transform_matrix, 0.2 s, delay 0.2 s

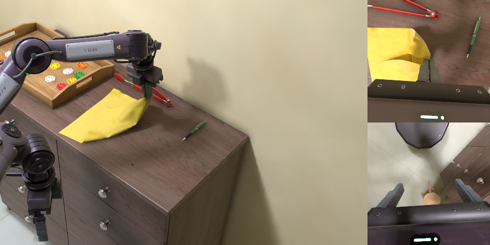R 304 44 156, 0 0 -100, 0 100 0, 110. L 586 554 123, 16 10 -98, 76 -65 6, 2. Camera 460 -672 1079, 16 74 -65, 99 -13 9
right matrix: -1.000 -0.001 -0.001 0.304 -0.001 1.000 -0.003 0.044 0.001 -0.003 -1.000 0.156; gripper: 0.110
left matrix: 0.634 0.756 0.163 0.586 0.753 -0.651 0.096 0.554 0.178 0.062 -0.982 0.123; gripper: 0.002

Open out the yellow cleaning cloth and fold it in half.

right matrix: -1.000 -0.001 -0.001 0.305 -0.001 1.000 -0.002 0.044 0.001 -0.002 -1.000 0.156
left matrix: 0.605 0.761 0.233 0.628 0.760 -0.640 0.117 0.521 0.238 0.106 -0.966 0.075; gripper: 0.000
